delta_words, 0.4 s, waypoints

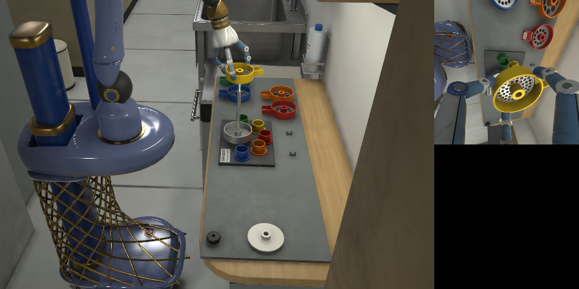R 55 650 1286, 26 96 -13, 85 -29 -44, 85, tips 0 -30 146, 53 29 147, -53 29 147. Base. Camera 1742, 0 60 80, 100 0 0

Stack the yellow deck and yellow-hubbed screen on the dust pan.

R left 9 up 58 near 95 ccw 15 close 15t500504499i488495500m513496500 B500500500
